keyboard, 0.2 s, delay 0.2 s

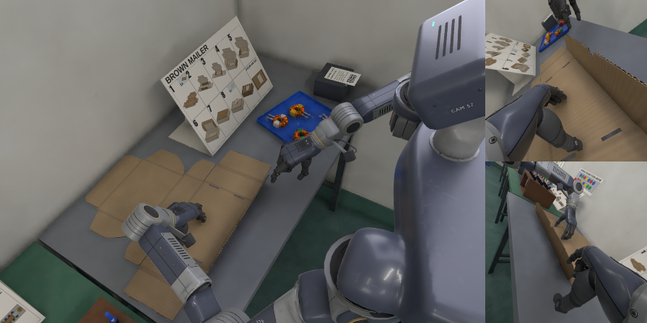R 81 853 673, -27 96 -8, -92 -28 -28, 46, tips 15 6 121, 15 92 124, 6 43 74, -10 40 66, -21 39 60. L -197 907 535, -1 100 2, -50 1 -87, 89, tips 15 6 124, 21 -98 125, 3 -98 124, -12 -99 122, -28 -99 105. Base. Camera 922, -4 75 66, 100 6 0

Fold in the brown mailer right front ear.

R> a15 f5 w7 e1 l1 z4 thumb -1 -1 1 L> x2
